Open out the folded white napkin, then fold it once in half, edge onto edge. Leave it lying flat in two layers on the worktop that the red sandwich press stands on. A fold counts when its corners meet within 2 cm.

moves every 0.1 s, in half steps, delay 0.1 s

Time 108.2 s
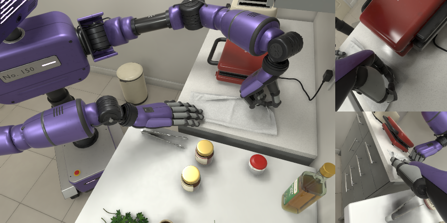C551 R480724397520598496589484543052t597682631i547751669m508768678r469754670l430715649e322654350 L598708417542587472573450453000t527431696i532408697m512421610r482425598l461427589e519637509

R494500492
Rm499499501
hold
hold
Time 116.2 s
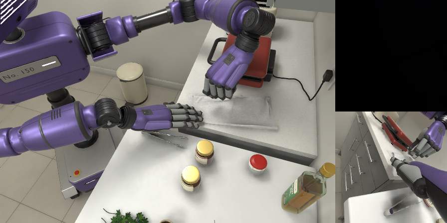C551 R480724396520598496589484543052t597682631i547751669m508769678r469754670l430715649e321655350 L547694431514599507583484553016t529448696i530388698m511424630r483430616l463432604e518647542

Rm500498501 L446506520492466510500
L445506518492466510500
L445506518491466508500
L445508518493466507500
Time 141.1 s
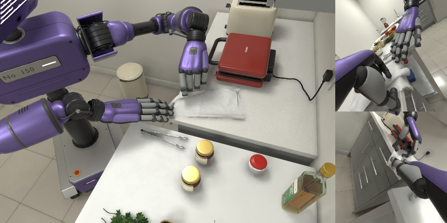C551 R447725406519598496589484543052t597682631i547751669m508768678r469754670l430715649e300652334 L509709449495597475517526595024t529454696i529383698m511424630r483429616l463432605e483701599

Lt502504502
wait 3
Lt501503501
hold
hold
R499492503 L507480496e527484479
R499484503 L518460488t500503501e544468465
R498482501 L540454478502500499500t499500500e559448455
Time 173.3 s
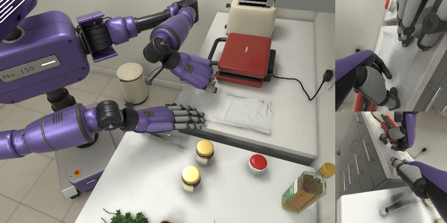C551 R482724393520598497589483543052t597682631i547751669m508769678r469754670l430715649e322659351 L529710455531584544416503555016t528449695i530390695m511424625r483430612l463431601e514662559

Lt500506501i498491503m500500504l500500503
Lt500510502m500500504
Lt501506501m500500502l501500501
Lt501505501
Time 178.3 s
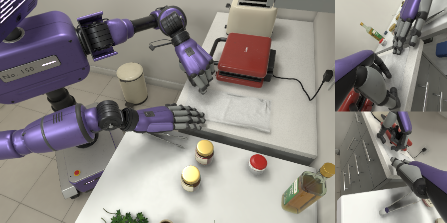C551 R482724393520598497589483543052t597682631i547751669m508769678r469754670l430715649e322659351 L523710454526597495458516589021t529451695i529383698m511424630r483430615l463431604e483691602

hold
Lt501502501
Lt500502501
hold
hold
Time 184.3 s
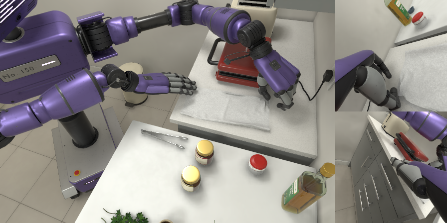C551 R476722445515599502589486543052t597682631i547751669m508768679r469754670l430715649e334651364 L607707422525597501451512586022t529452696i529383698m511424630r483430615l463431604e515661558

R498506501e496518493 L499510503
Re501518497 L498504501
R498502501
L503502501
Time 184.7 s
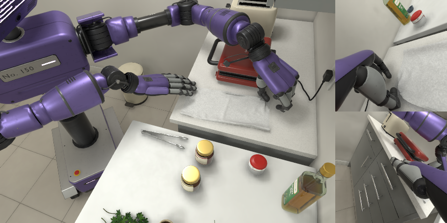C551 R476724445516599502589485543052t597682631i547751669m508769678r469754670l430715649e334653364 L607710422525597501451512586022t529452695i529383698m511424630r483430615l463431604e514662558

L506500498
L508500497
Rm500498501 L508500497
L509500499t501501501
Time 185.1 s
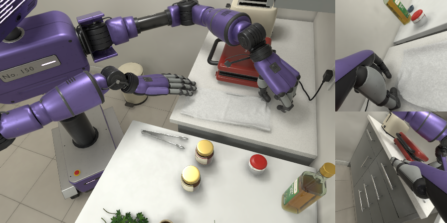C551 R476724445516599502589485543052t597682631i547751669m508769678r469754670l430715649e333653364 L608710421525597501451512586022t528452695i529383698m511424630r483430615l463431604e515661557

L508500497
Rm499499502 L508500497
L508500497
hold
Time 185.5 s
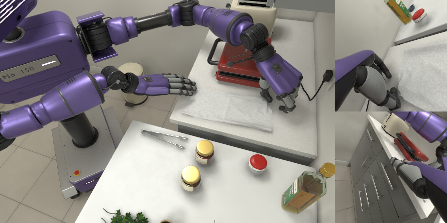C551 R476724445516599502589485543052t597682631i547751669m508769677r469754670l430715649e334653364 L610710420525597501451512586022t529452696i529383698m511424630r483430615l463431604e516661555

Rm500498502
hold
hold
R497488502 L499490503
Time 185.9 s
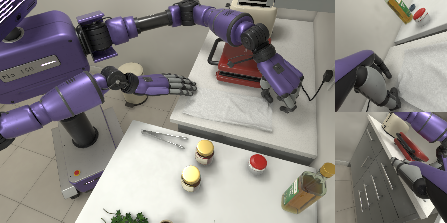C551 R476724445516599502589484543052t597682631i547751669m507768678r469754670l430715649e333653364 L611710420525597501451512586022t529452696i529383698m511424630r483430615l463431604e516660555

R493472500m501498502 L498476501
R476448492m501500501e481484479 L485452496e508480468
R456432484m500501499e467472465 L469432490e509476470
R436430476500500500500m500501499e452474450 L448424494500502500500
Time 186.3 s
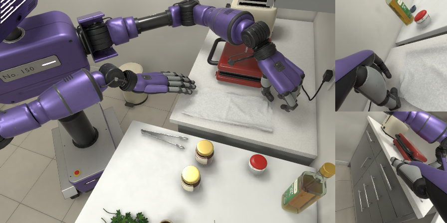C551 R474719445516599502589485543051t597682631i547751669m508767680r469754670l430715649e332649362 L610706420525597501451512586023t529453696i529383698m511424630r483430615l463431604e516660554

R422440470501502502500e441480441 L428434505501506502500
R412452466501504502500e430474436 L419450519499510503500e504492488
R405460463501504504500e419446441 L411460526499510506500e502494492
R402462462501504504500e417444448 L406460529497512507500
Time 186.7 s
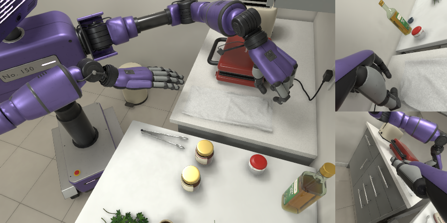C551 R458706438520598502589482541052t597682631i547751669m508768679r469754670l430715649e318640350 L597692420526597499454513588023t529453696i529383698m511424630r483430615l463431604e514660559

R401462463500506507500e418464449 L406460532498512508500
R401464461501506509500e418484449 L408466531501512509500
R403462459501504509500e418490454 L408466528502512511500
R401466461499504510500e415492456 L404474533503514512500
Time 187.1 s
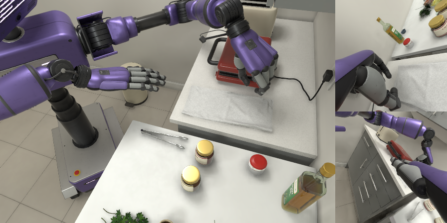C551 R437697430523597502591478536052t597682631i547751669m508768679r469754670l430715649e298628339 L577684426525597494461516591023t529453696i529383698m511424630r483430615l463431604e510665568

R410466467498504508500e420490464 L405480538502514511500
R443478480e456496481 L404484540502512511500
L404486540503512512500
L408488538503514512500
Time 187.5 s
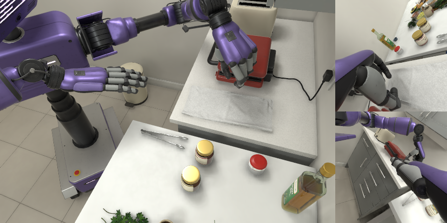C551 R419690423523597502591477533052t597682631i547751669m508768679r469754670l430715649e280624331 L556680434522597492468515594023t529453696i529383698m511424630r483430615l463431604e506672576

L409492540502514513500
L404486540502514513500
L409486537502514511500
L444492524
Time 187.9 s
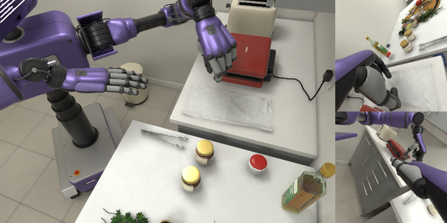C551 R419691423519598501592482534052t597682631i547751669m508768679r469754670l430715649e282623332 L533677443517598489477515596023t529453696i529383698m511424630r483430615l463431604e500678585

L480498509
hold
L501500502504502507500
hold
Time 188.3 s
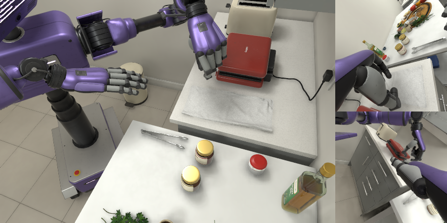C551 R419691423519598501592482534052t597682631i547751669m508768679r469754670l430715649e282623332 L529677445515598489479514597023t529453696i529383698m511424630r483430615l463431604e500678585

hold
L497498502
L496498501
L496496501
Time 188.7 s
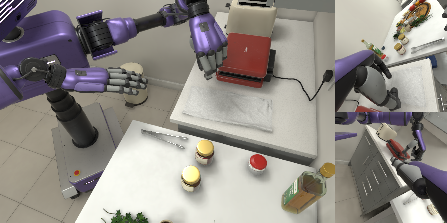C551 R419691423519598501592482534052t597682631i547751669m508768679r469754670l430715649e282623332 L529677445513599490480512597023t529453696i529383698m511424630r483430615l463431604e501677584

hold
hold
hold
hold
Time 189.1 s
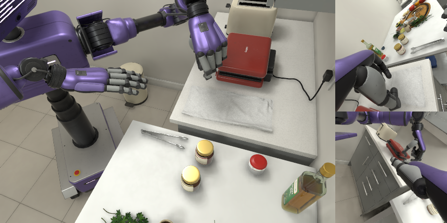C551 R419691423519598501592482534052t597682631i547751669m508768679r469754670l430715649e282623332 L528677445513599490480512597023t529453696i529383698m511424630r483430615l463431604e501677584

hold
hold
hold
hold
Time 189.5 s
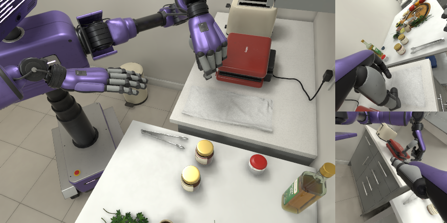C551 R419691423519598501592482534052t597682631i547751669m508768679r469754670l430715649e282623332 L528677445513599490480512597023t529453696i529383698m511424630r483430615l463431604e501677584

hold
hold
hold
hold
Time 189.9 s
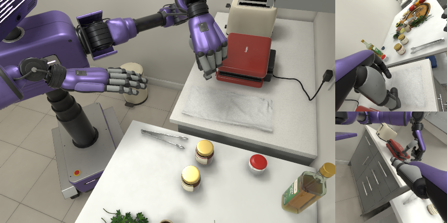C551 R419691423519598501592482534052t597682631i547751669m508768679r469754670l430715649e282623332 L528677445513599490480512597023t529453696i529383698m511424630r483430615l463431604e501677584

done
